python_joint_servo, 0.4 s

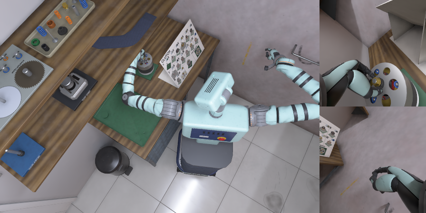R joints 44 109 -26 132 88 -59 71, 439 -316 1163, 26 2 -97, 96 9 26, 0, tips 28 65 80, 24 92 102, 4 34 54. L joints 19 68 0 88 92 -79 19, 498 500 982, -1 1 -100, -99 11 1, 14, tips 12 -20 105, 13 -58 105, 6 -36 62. Torso joints 289. Base. Camera -359 153 2351, 33 12 -93, 12 -99 -8
right.servo_j([0.776, 1.897, -0.460, 2.310, 1.535, -1.033, 1.240])
right.gripper.move(0.000)
right.move_thumb(0.028, 0.065, 0.080)
right.move_index(0.024, 0.092, 0.102)
right.move_middle(0.004, 0.034, 0.054)
left.servo_j([0.331, 1.183, 0.008, 1.537, 1.601, -1.377, 0.335])
left.gripper.move(0.014)
left.move_thumb(0.012, -0.020, 0.105)
left.move_index(0.013, -0.058, 0.105)
left.move_middle(0.006, -0.036, 0.062)
torso.move(0.289)
base.move(0.000, 0.000, 0.000)

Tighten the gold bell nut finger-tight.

right.servo_j([0.778, 1.897, -0.458, 2.309, 1.538, -1.034, 1.239])
right.move_thumb(0.028, 0.065, 0.079)
right.move_index(0.024, 0.091, 0.102)
left.servo_j([0.412, 1.194, -0.158, 1.704, 1.233, -1.677, 1.453])
left.move_thumb(0.012, -0.021, 0.105)
left.move_middle(0.006, -0.037, 0.062)
torso.move(0.288)
base.move(0.000, 0.000, 0.001)
